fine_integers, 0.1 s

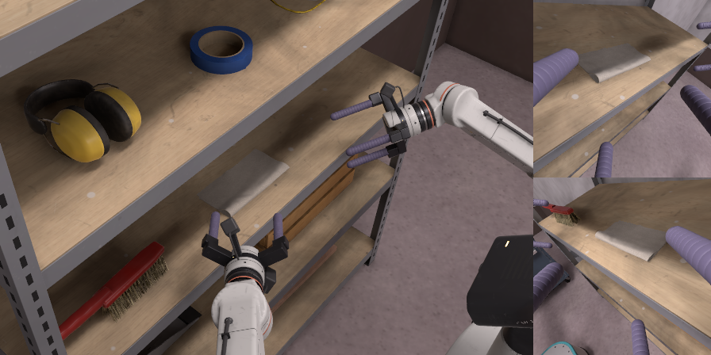R 547 -304 895, 58 74 -33, 79 -42 44, 116. L 549 24 895, 58 -74 -33, -56 -66 50, 116. Camera 58 653 1888, 40 -56 -72, -77 -63 6
54728,-30427,89517,-18250,-15298,-16535,11600,54879,2397,89542,20466,-3613,10972,11600

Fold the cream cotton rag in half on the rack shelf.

done
